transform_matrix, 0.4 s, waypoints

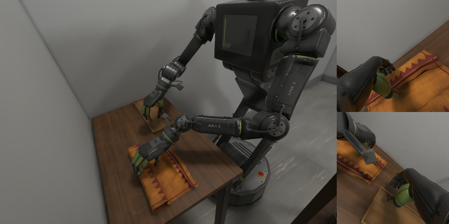R 501 -81 86, 14 1 -99, 99 10 14, 28, tips 15 25 124, 21 68 125, 4 68 125, -13 69 121, -27 71 109. L 634 111 38, 43 3 -90, -90 2 -43, 63, tips 15 1 124, 21 -78 126, 4 -76 125, -12 -76 121, -26 -85 110. Base. Camera 652 504 549, -29 -75 -60, -88 45 -14
right matrix: -0.097 0.985 0.139 0.501 0.995 0.096 0.013 -0.081 0.000 0.140 -0.990 0.086; gripper: 0.028; thumb: 0.015 0.025 0.124; index: 0.021 0.068 0.125; middle: 0.004 0.068 0.125; ring: -0.013 0.069 0.121; little: -0.027 0.071 0.109
left matrix: -0.003 -0.904 0.427 0.634 -0.999 0.019 0.033 0.111 -0.038 -0.427 -0.903 0.038; gripper: 0.063; thumb: 0.015 0.001 0.124; index: 0.021 -0.078 0.126; middle: 0.004 -0.076 0.125; ring: -0.012 -0.076 0.121; little: -0.026 -0.085 0.110
base: 0.000 0.000 0.000

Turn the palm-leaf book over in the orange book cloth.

right matrix: -0.097 0.986 0.139 0.501 0.995 0.096 0.014 -0.081 0.000 0.140 -0.990 0.086
left matrix: 0.008 -0.935 0.355 0.637 -1.000 0.002 0.027 0.110 -0.026 -0.355 -0.935 0.039; gripper: 0.066; thumb: 0.015 -0.006 0.124; index: 0.021 -0.088 0.126; middle: 0.004 -0.087 0.125; ring: -0.012 -0.088 0.121; little: -0.028 -0.090 0.109
